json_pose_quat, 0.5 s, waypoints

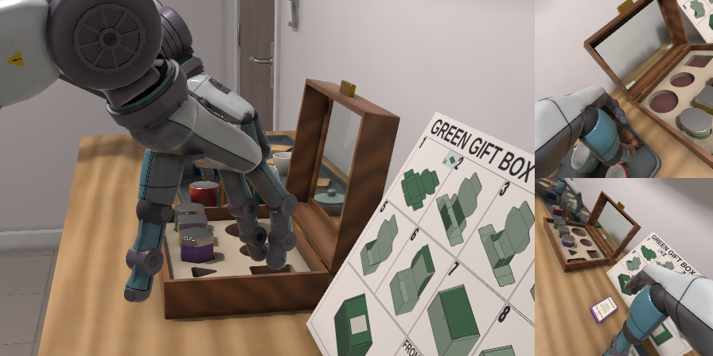R 647 -565 165, 0 0 -100, 85 53 0, 119, tips 21 -14 152, 30 130 154, 6 130 155. L 745 62 90, 1 0 -100, -95 30 -1, 45, tips 22 -25 153, 30 -91 155, 6 -91 154. Base. Camera 582 -1235 423, 17 95 -26, 98 -17 1
{"right": {"position": [0.647, -0.565, 0.165], "rotation": [0.001, -0.485, -0.874, 0.002], "gripper": 0.119, "thumb": [0.021, -0.014, 0.152], "index": [0.030, 0.130, 0.154], "middle": [0.006, 0.130, 0.155]}, "left": {"position": [0.745, 0.062, 0.090], "rotation": [0.001, -0.591, 0.806, -0.003], "gripper": 0.045, "thumb": [0.022, -0.025, 0.153], "index": [0.030, -0.091, 0.155], "middle": [0.006, -0.091, 0.154]}, "base": [0.000, 0.000, 0.000]}

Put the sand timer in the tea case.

{"right": {"thumb": [0.021, -0.013, 0.152]}, "left": {"position": [0.745, 0.062, 0.078], "rotation": [0.009, -0.591, 0.806, -0.012], "thumb": [0.022, -0.026, 0.153]}}
